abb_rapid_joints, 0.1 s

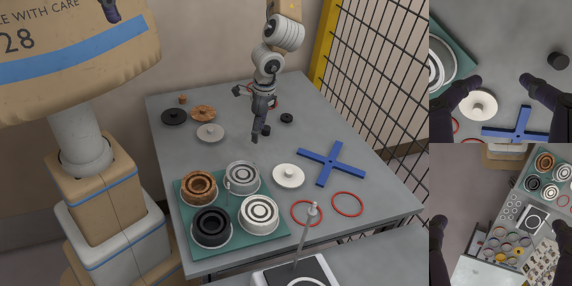R joints 150 -5 -100 82 -84 61 85, 282 -35 586, 0 0 -100, 0 100 0, 126, tips 0 -74 146, 0 74 147. L joints 43 79 -93 115 -46 -26 56, 175 440 96, -1 -1 -100, -51 86 0, 46, tips 0 32 146, 0 -31 147. Torso joints 680. Base. Camera 660 -111 740, -57 45 -69, 63 78 -1
T_ROB_R: MoveAbsJ [150.1,-5.3,-100.3,82.0,-84.5,61.4,84.6], vmax, fine, tool0;
T_ROB_R: g_MoveTo 126.1;
T_ROB_R: Set_thumb [0.0,-74.4,146.1];
T_ROB_R: Set_index [0.0,73.6,146.7];
T_ROB_L: MoveAbsJ [43.0,79.2,-93.1,115.3,-45.9,-26.2,56.2], vmax, fine, tool0;
T_ROB_L: g_MoveTo 45.7;
T_ROB_L: Set_thumb [0.0,31.6,145.8];
T_ROB_L: Set_index [0.0,-30.7,146.9];
Set_torso [680.1];
Set_base [0.0,0.0,0.0];

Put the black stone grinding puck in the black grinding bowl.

T_ROB_L: MoveAbsJ [41.2,83.5,-94.2,114.1,-41.1,-23.9,41.2], vmax, fine, tool0;
T_ROB_L: g_MoveTo 45.9;
T_ROB_L: Set_thumb [0.0,31.0,145.8];
T_ROB_L: Set_index [0.0,-30.8,146.8];
